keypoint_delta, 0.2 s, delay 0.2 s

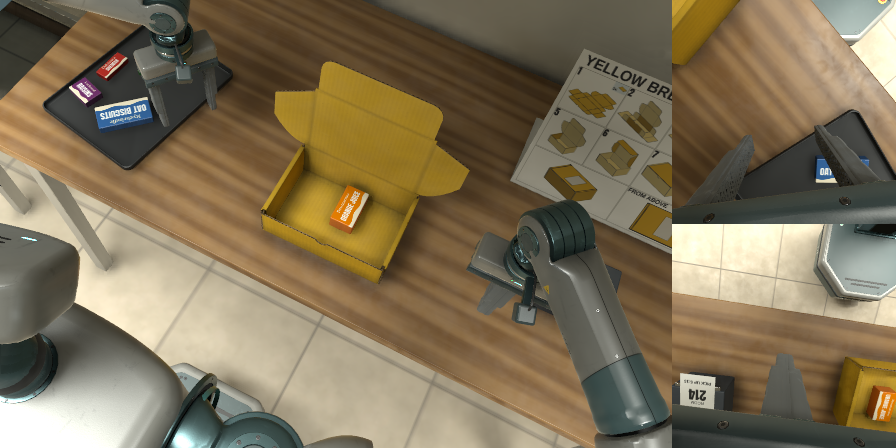R 316 883 309, -1 100 0, -90 0 44, 0. L -200 953 707, 0 100 -1, -88 0 -47, 84. Base. Camera 1861, 8 89 45, 100 -9 0

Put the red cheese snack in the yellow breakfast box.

R500500500500500500500500500 L412514579515499480487499520 B500500500
